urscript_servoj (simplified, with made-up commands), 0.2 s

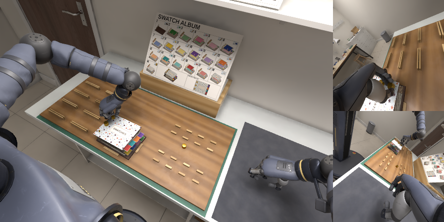R joints 69 74 -80 77 124 -79 -94, 465 -434 114, 0 0 -100, 0 100 0, 17, tips 17 24 107, 17 69 107, 6 43 74, -10 40 66, -21 39 60. L joints 93 29 -115 94 100 -102 -166, 453 210 90, 0 -1 -100, 65 -76 1, 11, tips 15 -33 124, 24 -59 125, 6 -59 125, -10 -43 56, -22 -41 51. Torso joints 706. Base. Camera 92 -241 748, 58 29 -76, 48 -87 3
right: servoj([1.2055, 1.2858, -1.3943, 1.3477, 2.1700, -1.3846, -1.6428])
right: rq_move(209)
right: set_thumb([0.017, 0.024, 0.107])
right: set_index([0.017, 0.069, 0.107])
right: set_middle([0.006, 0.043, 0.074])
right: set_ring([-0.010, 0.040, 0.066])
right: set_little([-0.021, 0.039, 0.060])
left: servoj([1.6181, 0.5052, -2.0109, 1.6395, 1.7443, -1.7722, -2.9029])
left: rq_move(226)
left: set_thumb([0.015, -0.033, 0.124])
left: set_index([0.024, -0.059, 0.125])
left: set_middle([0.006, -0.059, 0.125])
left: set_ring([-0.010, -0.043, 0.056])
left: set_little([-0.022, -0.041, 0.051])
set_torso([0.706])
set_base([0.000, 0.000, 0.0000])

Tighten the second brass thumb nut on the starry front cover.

right: servoj([1.2057, 1.2866, -1.3945, 1.3488, 2.1706, -1.3840, -1.6428])
right: set_thumb([0.017, 0.023, 0.107])
right: set_ring([-0.010, 0.040, 0.065])
right: set_little([-0.021, 0.039, 0.059])
left: servoj([1.6189, 0.5062, -2.0123, 1.6494, 1.7362, -1.7721, -2.9109])
left: rq_move(255)
left: set_thumb([0.014, -0.037, 0.123])
left: set_index([0.024, -0.057, 0.124])
left: set_middle([0.006, -0.057, 0.125])
left: set_little([-0.021, -0.041, 0.051])
set_base([0.000, 0.000, 0.0001])
